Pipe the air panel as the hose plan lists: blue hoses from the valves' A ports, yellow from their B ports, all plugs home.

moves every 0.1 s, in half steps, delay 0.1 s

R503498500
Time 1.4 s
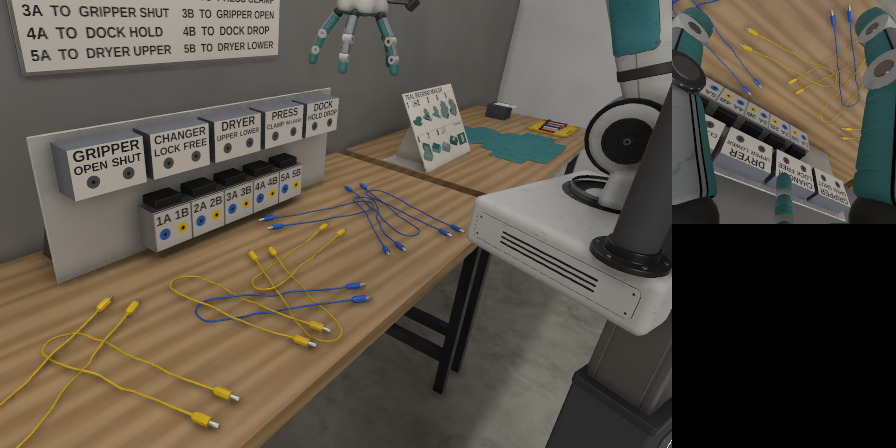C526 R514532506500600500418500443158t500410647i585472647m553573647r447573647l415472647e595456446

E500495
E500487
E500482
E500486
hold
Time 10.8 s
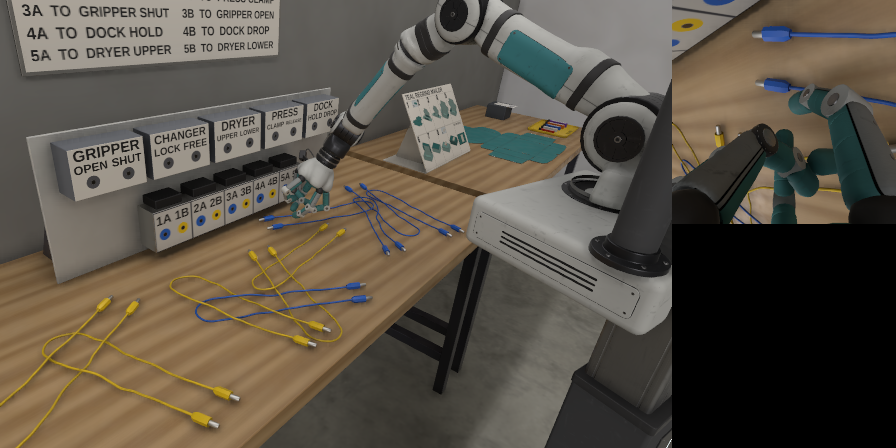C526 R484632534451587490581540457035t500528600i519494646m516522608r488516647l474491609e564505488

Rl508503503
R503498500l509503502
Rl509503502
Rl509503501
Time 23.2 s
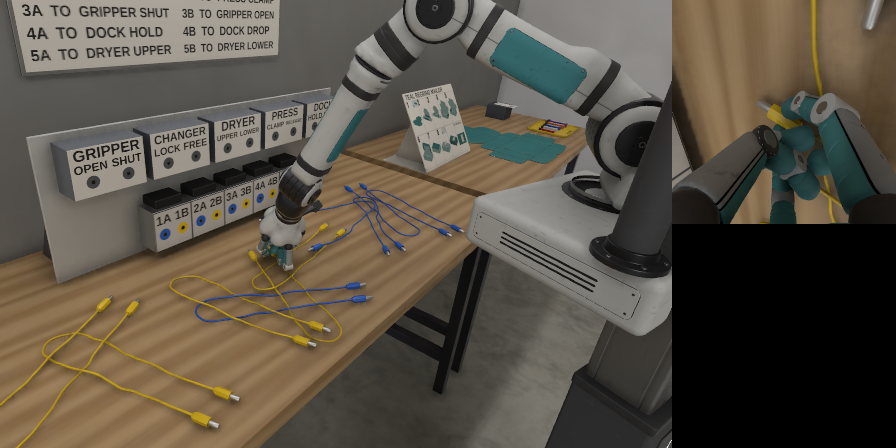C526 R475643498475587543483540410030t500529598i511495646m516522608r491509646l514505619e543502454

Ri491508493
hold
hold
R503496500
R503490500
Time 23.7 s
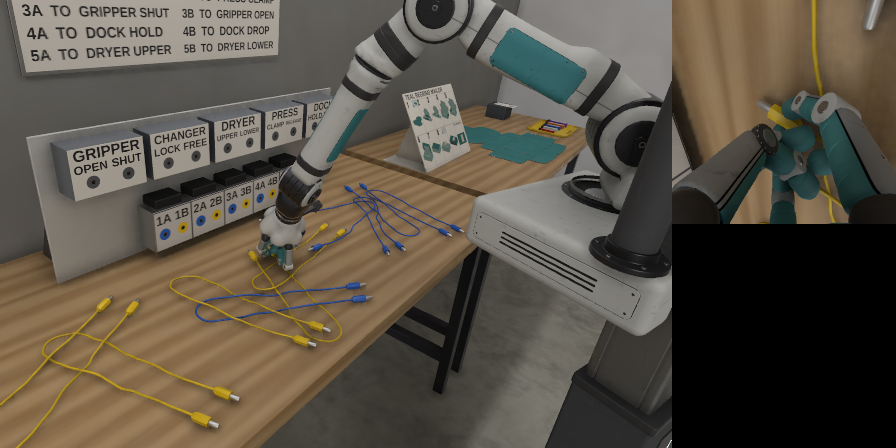C526 R475643498475587543483540410030t500528599i512495646m516522608r492509646l514505618e543502454

R505476497500498500500
R513464490
R531468474500498500500
R546482458
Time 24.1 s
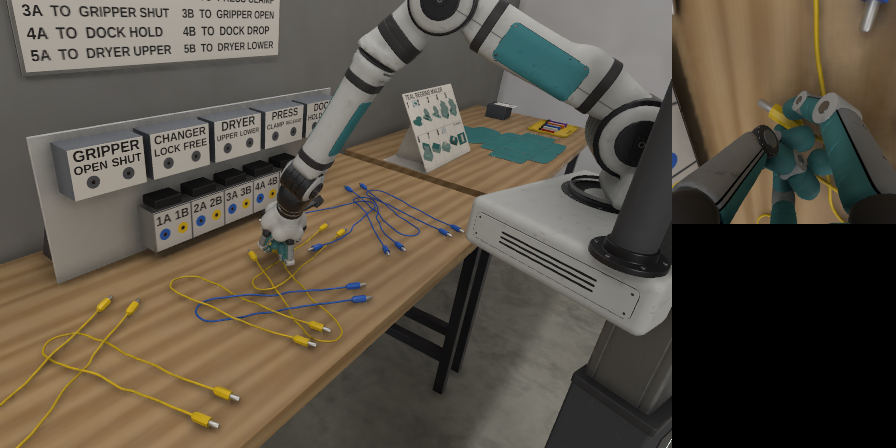C526 R477638497475587543484540410030t500529598i512495646m516522608r492510646l514505619e545496452

R549502455500498500500
R541516461
R525524477500498500500
R511524491
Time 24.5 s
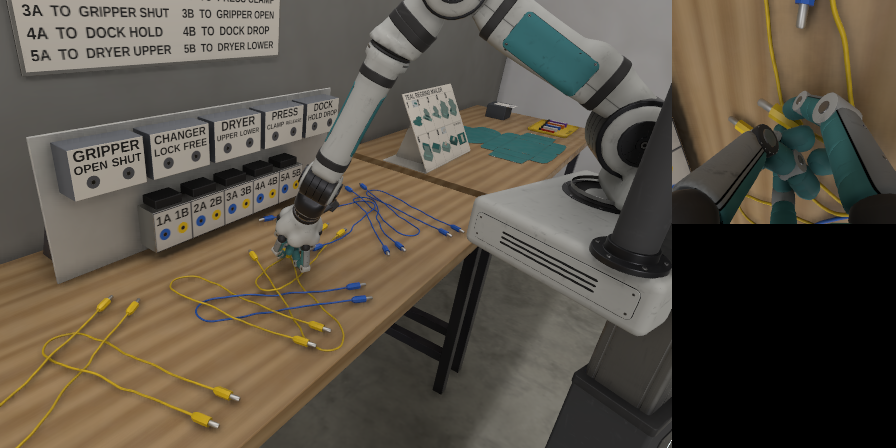C526 R486639488474587543485540410030t500529599i512496646m516522608r492510646l514505619e546494449

R507516498
hold
hold
hold
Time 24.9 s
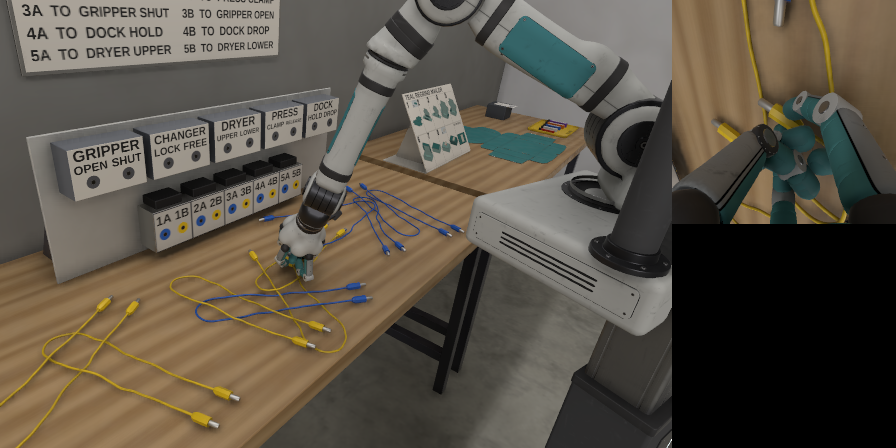C526 R487642487474587543485540410030t500529598i512496646m516522608r492510646l514505619e545495449

hold
Ri506498500r494508500
Ri510497500
Rr494508500
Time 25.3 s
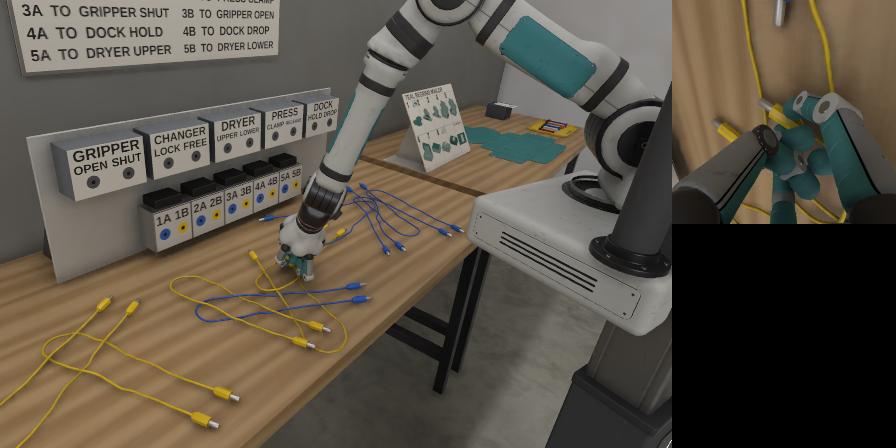C526 R487642487474587543486540410032t500529599i514495645m516522608r490512645l514505619e545495449

Ri505498501r497505501
Ri499500501r501500501
Ri497501501r503498501
Rr503497500
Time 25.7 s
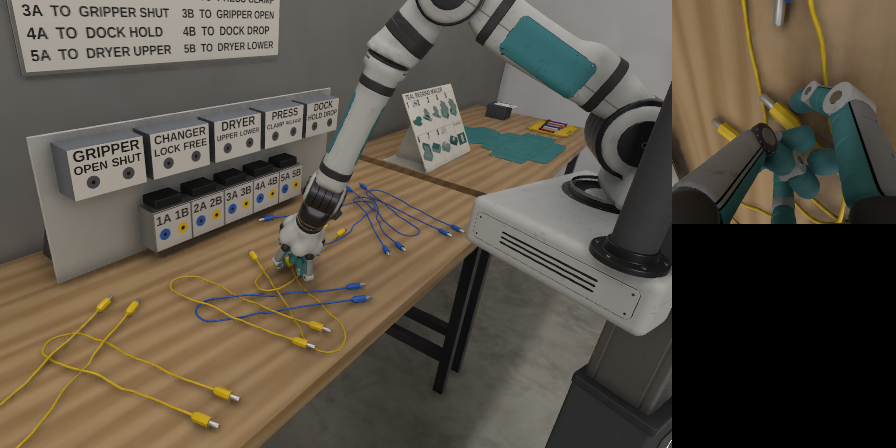C526 R487642487474587543486540410036t500529599i520493647m516522608r487518647l514505618e545495449

Ri498501500
hold
hold
hold
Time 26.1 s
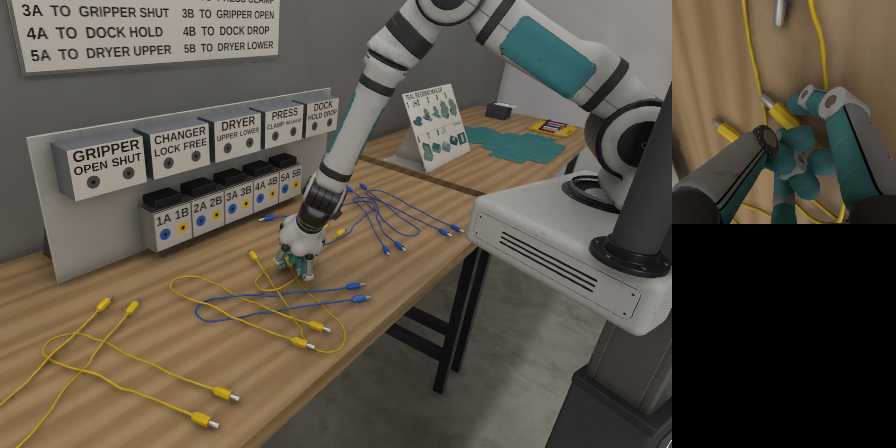C526 R487642487474587543486540410034t500529599i518494647m516522608r489515646l514505619e545495449

hold
hold
hold
R513484482
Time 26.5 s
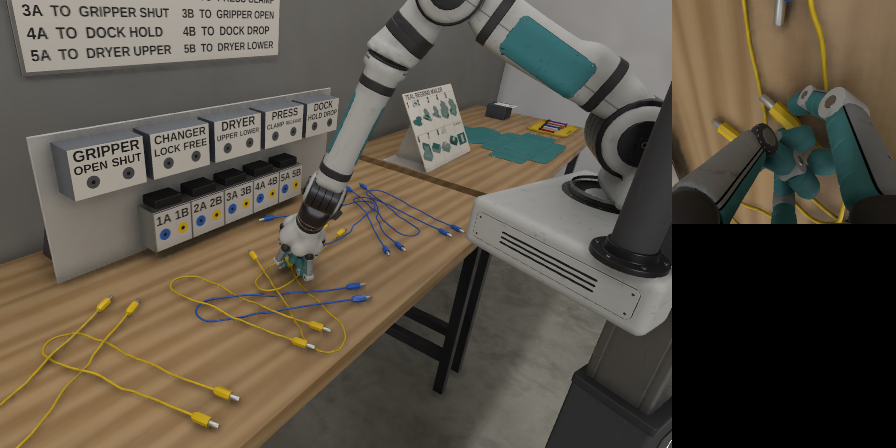C526 R487642487474587543486540410034t500528599i518494647m516522608r489515646l514505618e545495449

R522468469
R518444473500496503500
R511428491499490504500
R506430521497486503500
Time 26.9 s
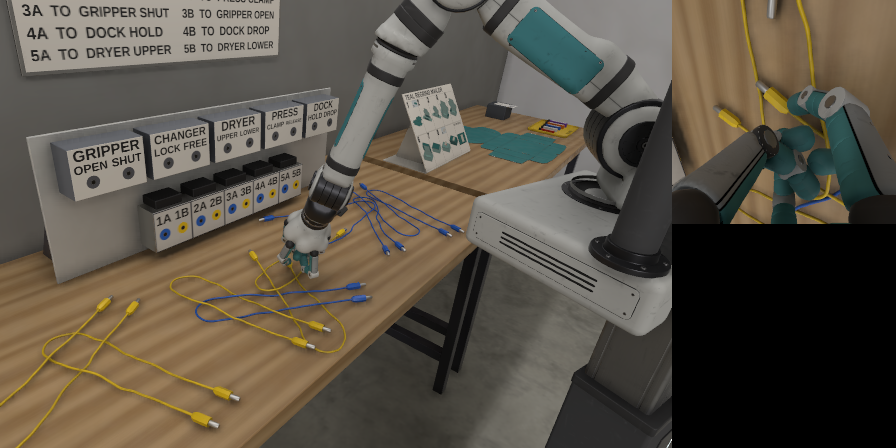C526 R489633482472586542487540409034t500529598i518494647m516522608r489515646l514505619e551485446

R505444549497484503500
R502466568495486503500
R502484578496490502500
R501492582499490502500
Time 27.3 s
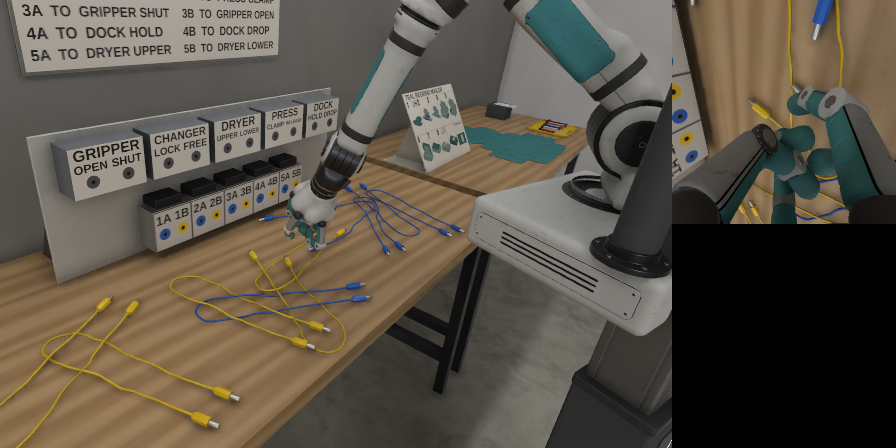C526 R490623494466587536496537407034t500529599i518494647m516522608r489515646l514505618e558480454

R499494581499488502500
R501496582499486502500
R501496582499484502500
R501496582502484501500
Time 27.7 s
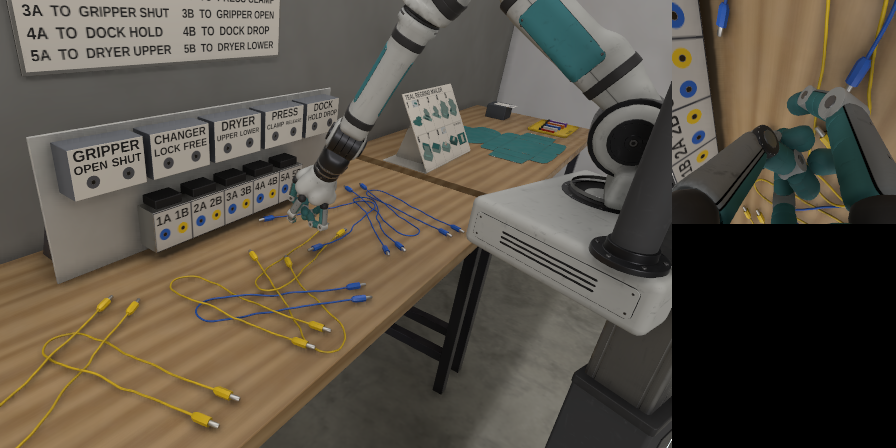C526 R489623512462587531505536407034t500529598i518494647m516522608r489515646l514505619e561483465

R499496581503484500500
R500494579503484500500
R500496579503486500500
R501496579504486501500
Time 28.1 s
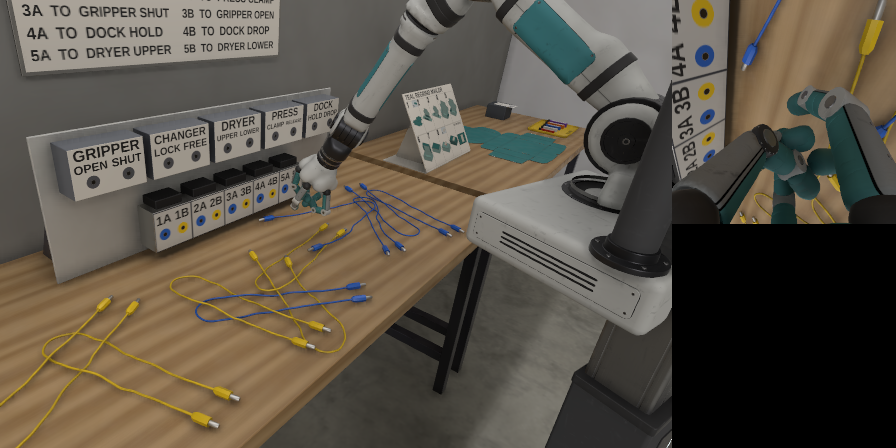C526 R488622530458587528517537409034t500529599i518494647m516522608r489515646l514505619e563488474

R501498579506486500500
R500510577507486498500
R500526568505484497500
R501538545503488497500
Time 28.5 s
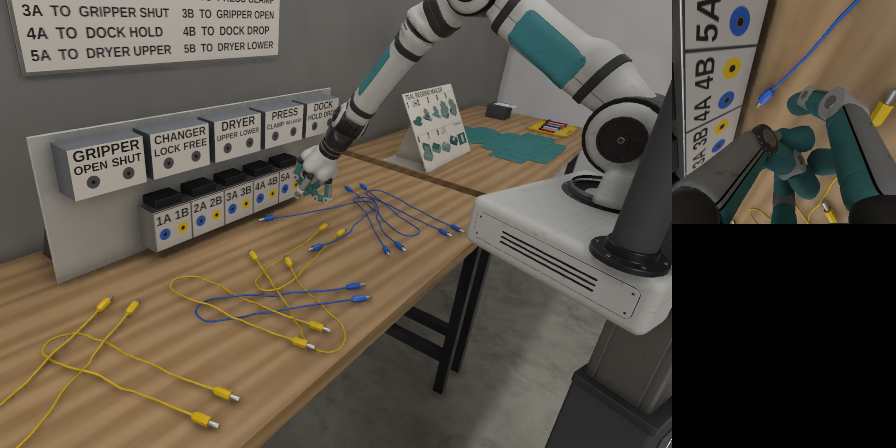C526 R488625547457586526528540413034t500529598i518494647m516522608r489515646l514505619e564497483

R500542521501494498500
R502528504500498500500
hold
hold
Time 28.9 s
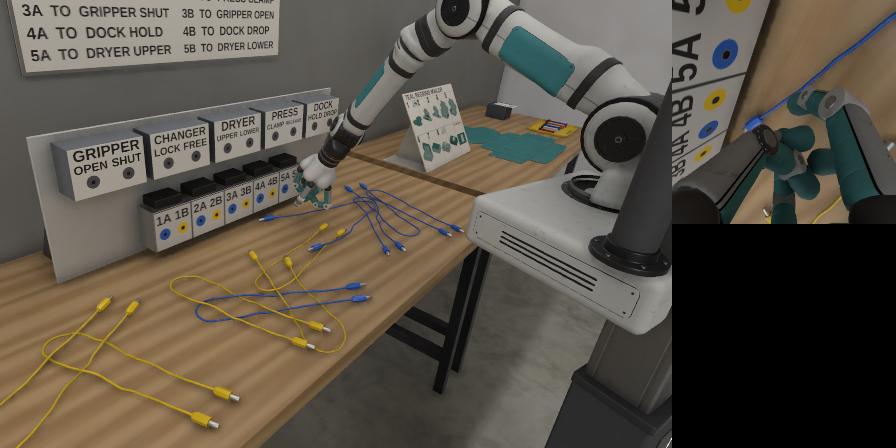C526 R487632552457587524532540414034t500529599i518494647m516522608r489515646l514505619e563503486

hold
R503498500
Ri490503499r506492499
hold
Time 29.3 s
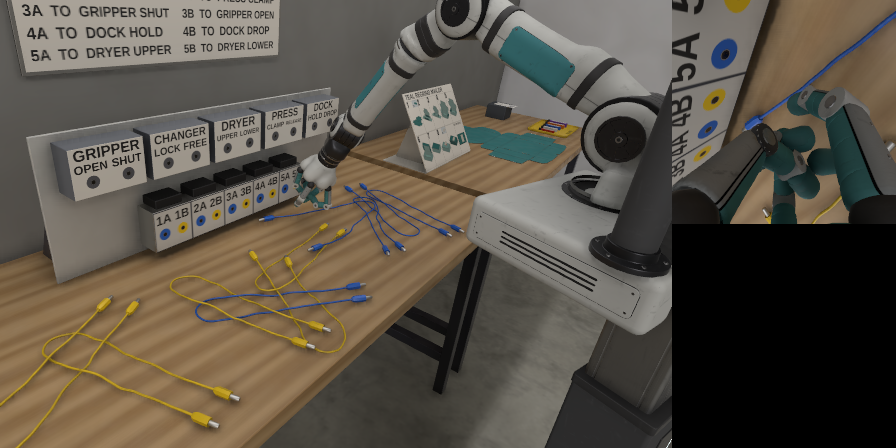C526 R488632552457587524532540414033t500529599i516495647m516522608r490514646l514505619e563503486

Ri491503499r506492499
Ri496501500r503496500
hold
hold
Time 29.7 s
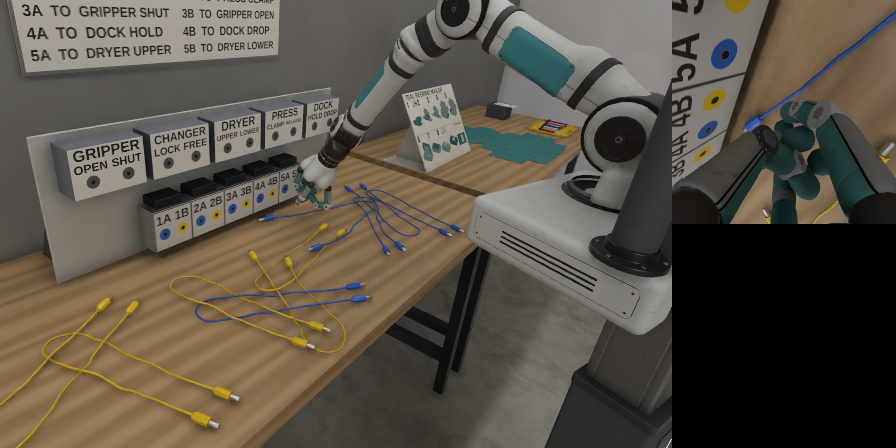C526 R488632552457587524532540414027t500529599i508497647m516522608r495507646l514505619e563503486

hold
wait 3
R492504506
R480512512
R473520516
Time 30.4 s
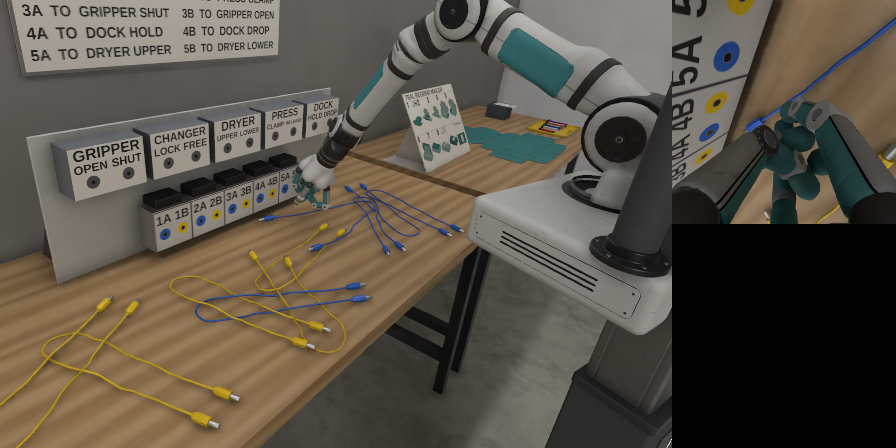C526 R485633553457587524532540414027t500529598i508497647m516522608r495506646l514505619e562506487

R472520518
R477520515
R484518510
R489518507
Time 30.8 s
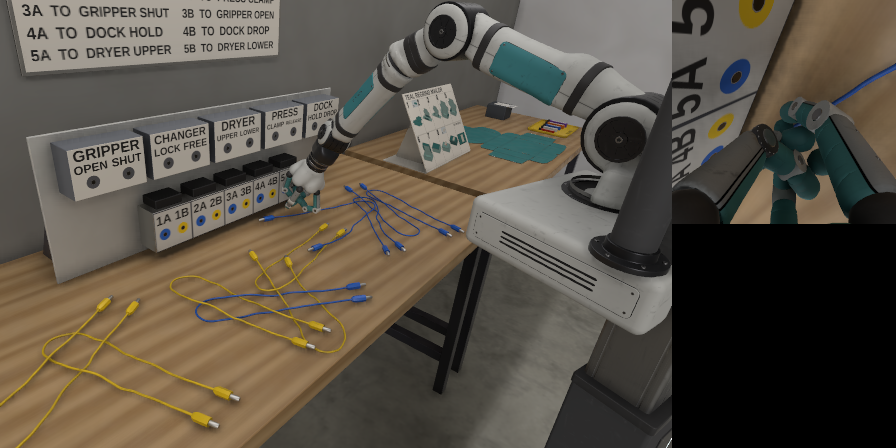C526 R479639556457587524532540414027t500529599i508497647m516522608r495506646l514505619e559514488

R495518503502498501500
R499518502
R500514500
hold
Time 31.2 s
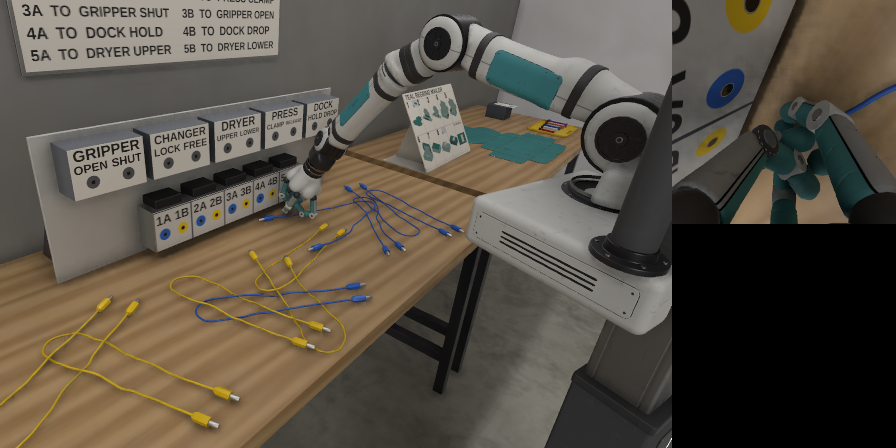C526 R478643557456587524533540415027t500529598i508497647m516522608r495506646l514505619e558518489

hold
Ri500502500
hold
R505498497i500503500r500501501
R516498487500496500500i501503500
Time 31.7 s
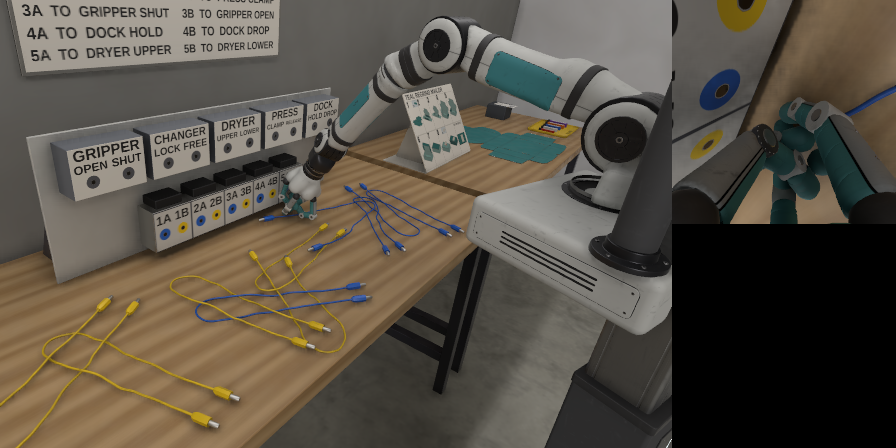C526 R479643556456587524533541415027t500529599i507498647m516522608r495506647l514505618e558518489

R526498475500492500500i501503500
R533500470500490500500
R534500469500488500500i502501501r501501500
R536500467500488500500i502500501r502501499
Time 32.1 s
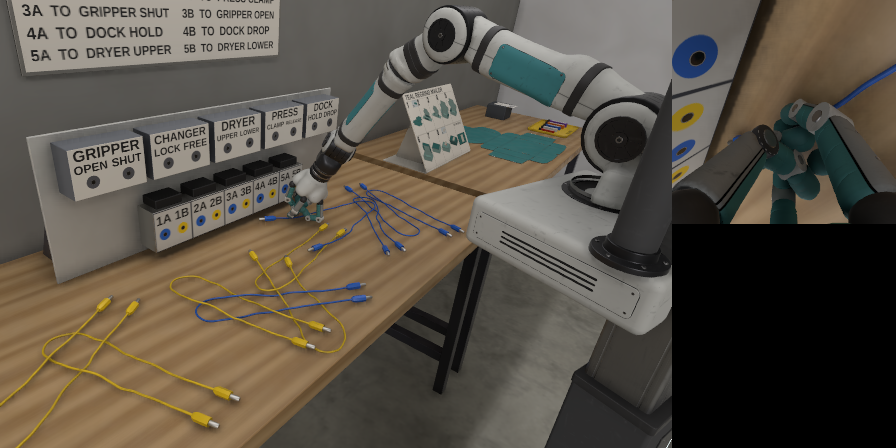C526 R484643551455586521539541417027t500529598i507499646m516522608r495506647l514505619e560512489

R534500466500488500500i502499501
R534500466500488500500i502498501
R534500466497488500500r500499500
R533502468499490502500i499499500r499499500
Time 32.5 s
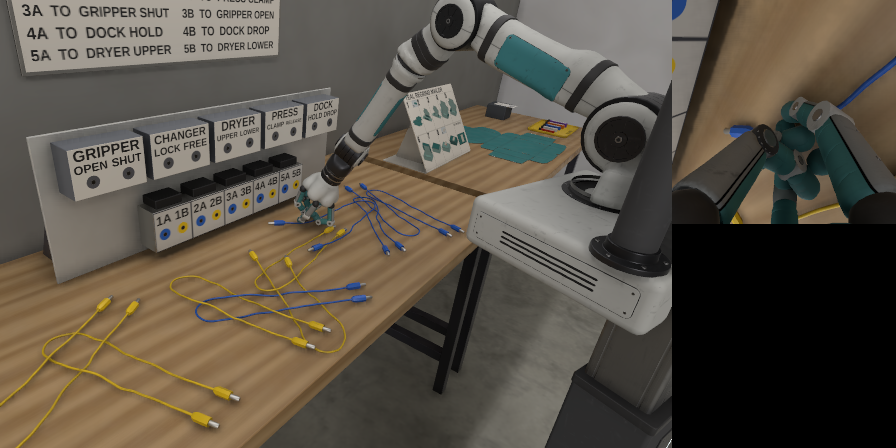C526 R491642543454587517547540421026t500529599i509497647m516522608r496507646l514505619e563506488

R526502475500490503500i499500499
R517504483
Ri499501499
hold
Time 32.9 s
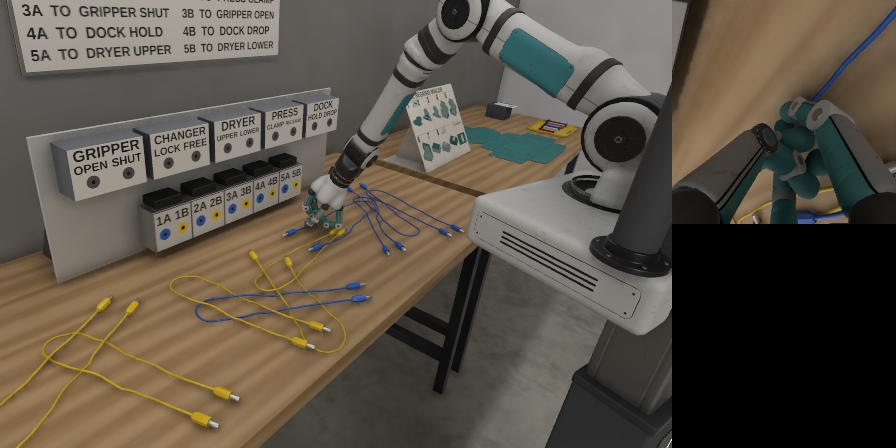C526 R495642540453587515550540423026t500529599i508497647m515521607r495506646l514505619e564504488

hold
hold
hold
R487482510500492503500
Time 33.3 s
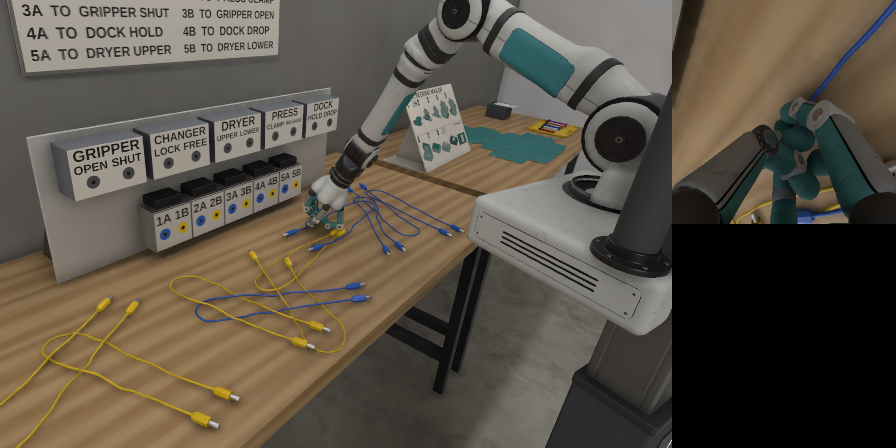C526 R495642539454588514551539423027t500529599i508497646m516522608r495506646l514505619e564504488

R479460516500484503500
R478446513500482506500
R484450500500484503500
R493468496502490501500
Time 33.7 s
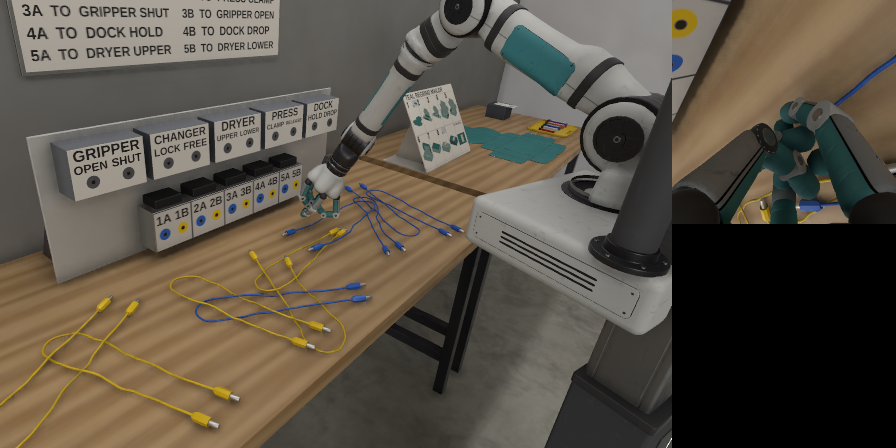C526 R491633541451587509559540430027t500528599i508497646m516522608r495506646l514505618e565500487

R498488499
hold
hold
Ri507498500r495507500
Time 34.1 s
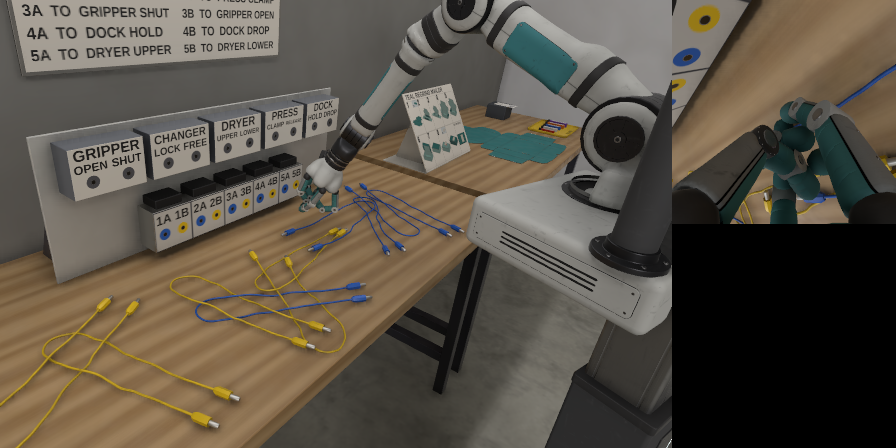C526 R490632541451587508560541431027t500529598i508497646m516522608r495506646l514505619e566500487

hold
hold
Rr498503501
hold
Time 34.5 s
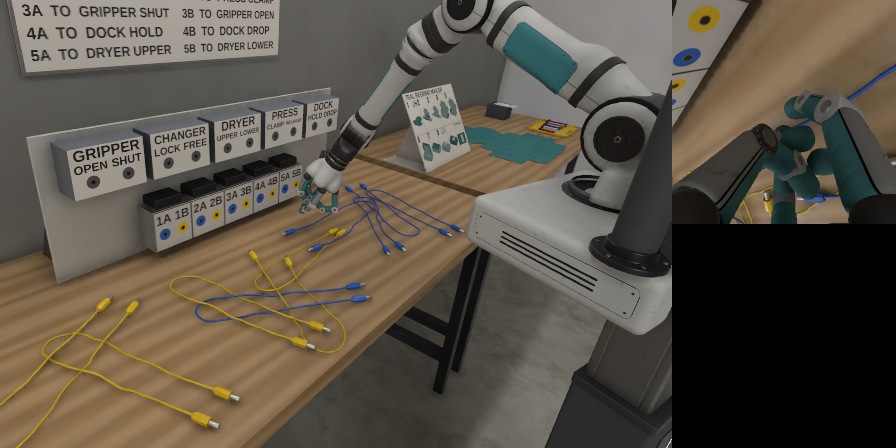C526 R490632541451587508560541431032t500529599i515495646m516522608r490513647l514505618e566500487

hold
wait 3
R503472497
R504448493499496502500
R510452482498474499500
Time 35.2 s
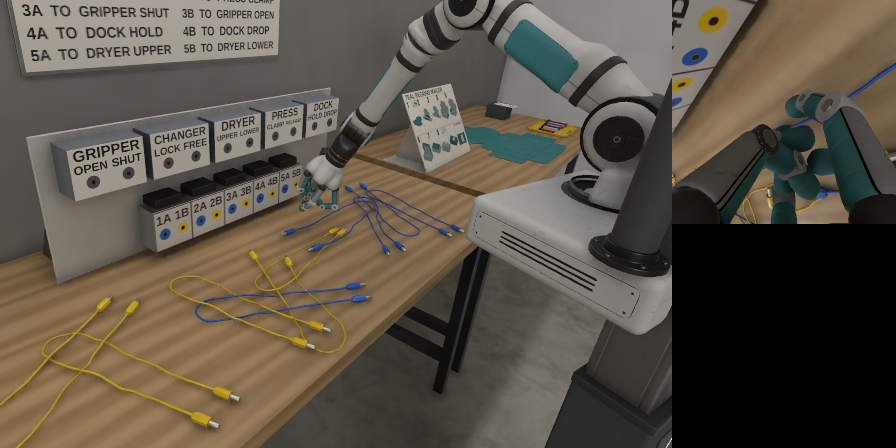C526 R490626540450586507561541432032t500529599i515495646m516522608r490513647l514505619e567496485

R514470478498450499500
R510488482500434500500
R507504485500428500500
R506518490499426502500
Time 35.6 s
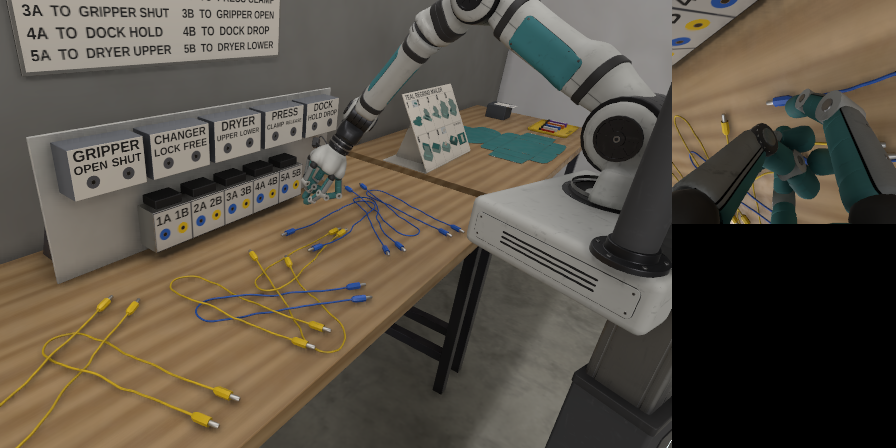C526 R492624535453587485585540466032t500529599i515495646m516522608r490513647l514505619e569498488

R504526493499430502500
R504534495499452502500
R504536498499476502500
R504522498500490500500
